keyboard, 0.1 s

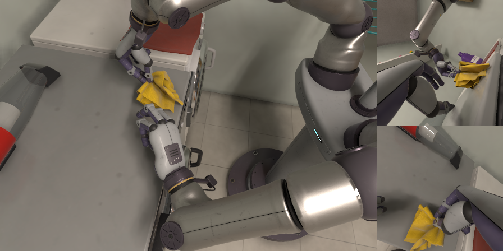R -89 496 485, 36 93 -10, -89 37 25, 0, tips 18 42 137, 23 57 138, 5 54 137, -11 28 70. L -76 508 337, -62 44 64, 0 83 -56, 40, tips 17 -23 137, 25 -80 138, 5 -80 138, -11 -31 88. Camera 574, 4 83 56, 100 -5 0

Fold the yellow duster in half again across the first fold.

-
